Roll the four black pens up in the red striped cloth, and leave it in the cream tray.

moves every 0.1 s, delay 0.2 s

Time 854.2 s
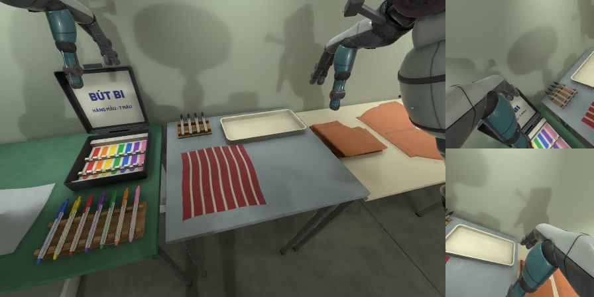C545 R568552360500600500507500600119t521487652i530630654m506630655e630579286 L421537357500600500493500400119t521514652i530370654m506370654e356568290

hold
R500498500 L500498500
R500494500e500494500 L500493500e500494499
R500487500e499488499 L500487499e499487498
R500481499e498483498 L500481499e499481497
R500477499e497480499 L500478499e500478497
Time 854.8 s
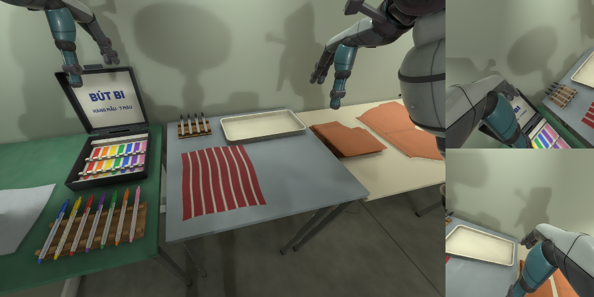C545 R568552361500600500507500600119t521487652i530630654m506630655e630579287 L421537357500600500493500400119t521514652i530370654m506370654e356568290

R500473499501500500500e497477500 L500473500501500500500e501475499
R500473500e497476501 L500473500e502475500
R500476500e497478500 L500476500e501477500
R500478500e497479500 L500478500e501478499
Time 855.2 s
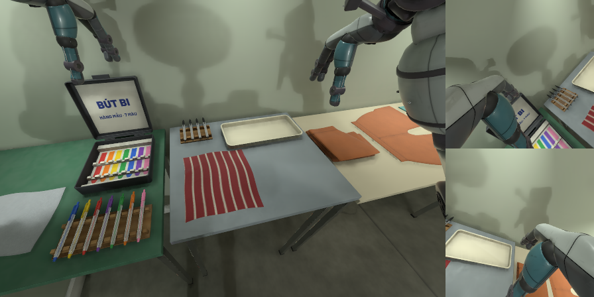C545 R568550363500600501507499600119t521487652i530630654m506630655e629579289 L421535359500600501493501400119t521514652i530370654m506370654e356567292

R500480500e498480499 L500480500e501479498
R500479500e498479499 L500479500e501479498
R500479500e498479498 L500479500e500479498
R500478500e498478499 L500478500e500478498
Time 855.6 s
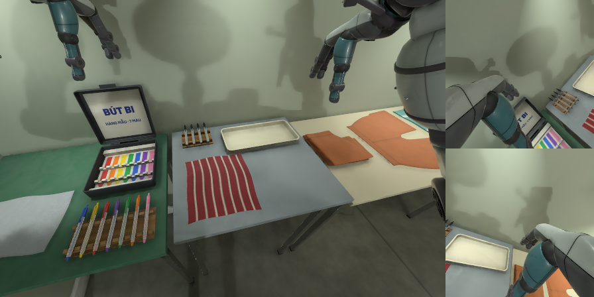C545 R568550365500600501507499600119t521487652i530630654m506630655e628579291 L422535361500600501493501400119t521514652i530370654m506370654e357566294

R500478500e498478499 L500478500e501478498
R500477500e498478499 L500477500e501477498
R500476500e498477498 L500477500e500477498
R500478500e498478498 L500478499e500477497
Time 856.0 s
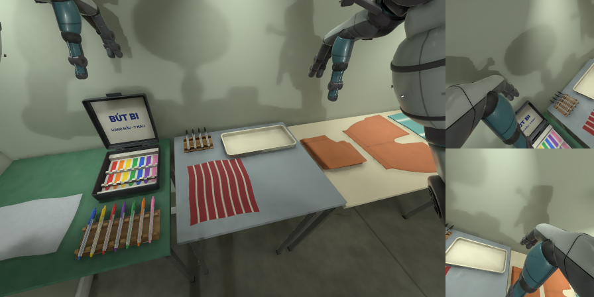C545 R568549367500600501507499600119t521487652i530630654m506630655e627579293 L422535364500600501493501400119t521514652i530370654m506370654e358566295

R500479500e498479497 L500479499e500478496
R500477500e498477497 L500477500e500477497
R500477500e498477497 L500477500e500476496
R500480500e498479496 L500479500e500477495
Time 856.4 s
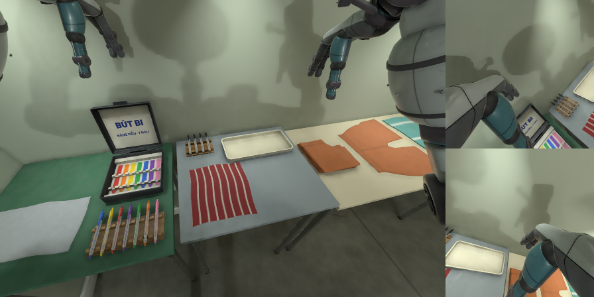C545 R568550370500600501507499600119t521487652i530630654m506630655e627580295 L422535366500600501493501400119t521514652i530370654m506370654e358566297

R499481500e498480495 L500481500e500479494
R500483500e498480493 L500483501e500480493
R500489501e498484491 L500490501e499483491
R500497501499500500500 L500497501499500500500
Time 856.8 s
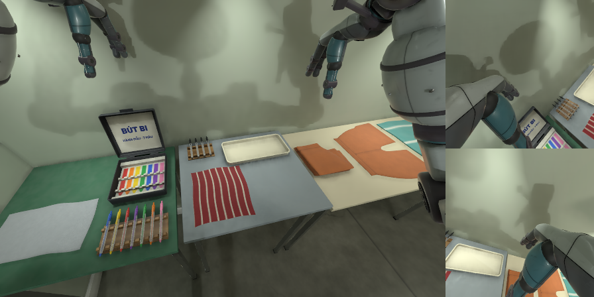C545 R569552374500600501507499600119t521487652i530630654m506630655e626581297 L422538370500600501493501400119t521514652i530370654m506370654e358568299

R500502501 L500501501
R500503501
L500498501
hold
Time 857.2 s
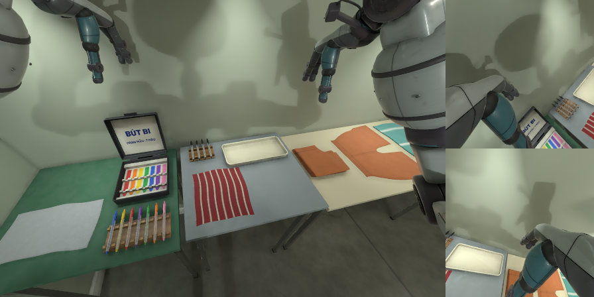C545 R569556375500600500507500600119t521487652i530630654m506630655e626584296 L422541372500600500493500400119t521514652i530370654m506370654e358569299

hold
L500498499 B499499502
B498494508
B497487518
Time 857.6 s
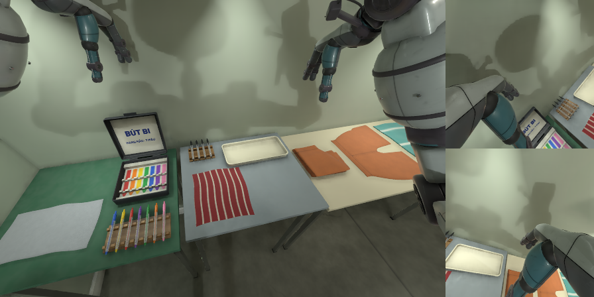C545 R569556375500600500507500600119t521487652i530630654m506630655e626583297 L422541372500600500493500400119t521514652i530370654m506370654e358569299

B495479529
B493472537
B492468543
B492465546
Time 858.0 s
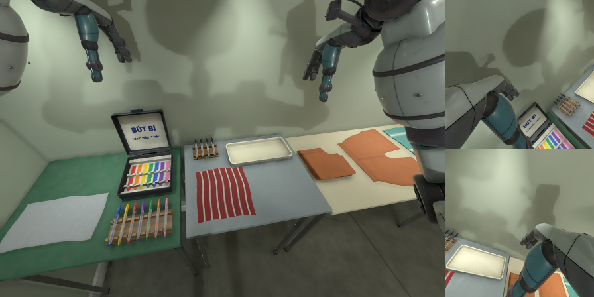C545 R569556375500600500507500600119t521487652i530630654m506630655e626583296 L422541372500600500493500400119t521514652i530370654m506370654e359569299

B492465547
B492466546
B493469542
B494474536
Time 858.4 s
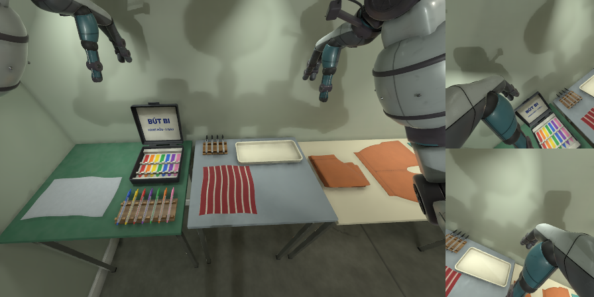C545 R569556375500600500507500600119t521487652i530630654m506630655e626583297 L422541372500600500493500400119t521514652i530370654m506370654e358569299

B495480528
B496487518
B498494508
hold
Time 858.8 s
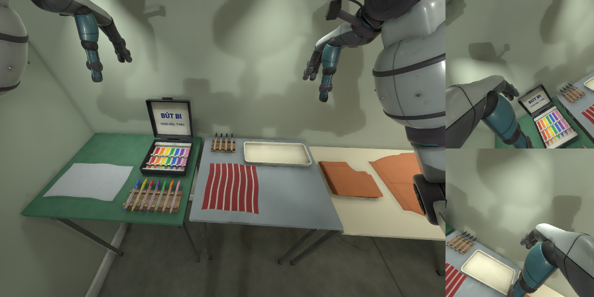C545 R569556375500600500507500600119t521487652i530630654m506630655e625583297 L422540372500600500493500400119t521514652i530370654m506370654e358569299

hold
hold
hold
hold
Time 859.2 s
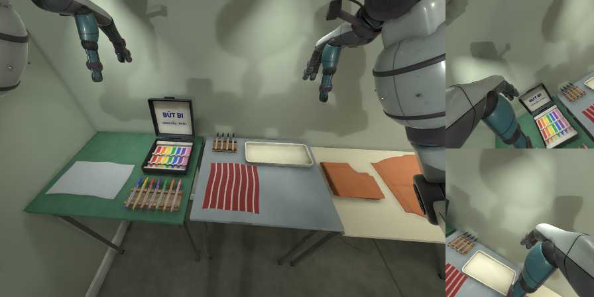C545 R569556375500600500507500600119t521487652i530630654m506630655e626583296 L422541372500600500493500400119t521514652i530370654m506370654e359569299

R496503502500497500500t500501501i500499501m500498500e505495497
R489508505500494500500t500505501i500495501m500495500e511490495
R481515509500490500500t500508501i500492501m500492500e514487493
R475521511500486500500t500510501i500491500m500490500e514488493
